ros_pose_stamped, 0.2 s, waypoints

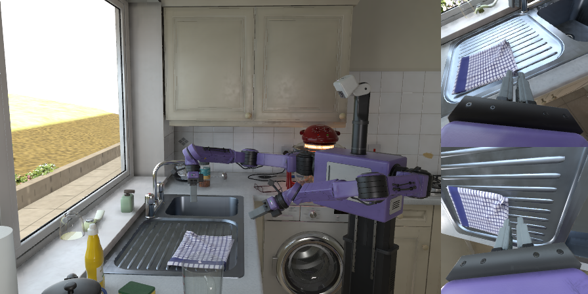R 535 -517 146, 16 25 -96, -55 -78 -30, 15. L 422 -255 116, 47 -71 -52, -88 -30 -38, 12. Camera 1502 753 634, -66 -74 -15, -75 66 0
right_pose: {position: {x: 0.5348, y: -0.5169, z: 0.1455}, orientation: {x: -0.944, y: 0.295, z: -0.040, w: 0.144}}
right_gripper: {position: 0.0148}
left_pose: {position: {x: 0.4224, y: -0.2549, z: 0.1155}, orientation: {x: 0.653, y: -0.578, z: 0.473, w: 0.128}}
left_gripper: {position: 0.0122}

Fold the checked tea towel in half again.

right_pose: {position: {x: 0.5494, y: -0.5078, z: 0.1265}, orientation: {x: -0.931, y: 0.355, z: -0.025, w: 0.081}}
right_gripper: {position: 0.0103}
left_pose: {position: {x: 0.4410, y: -0.2752, z: 0.1005}, orientation: {x: 0.710, y: -0.510, z: 0.453, w: 0.174}}
left_gripper: {position: 0.0087}
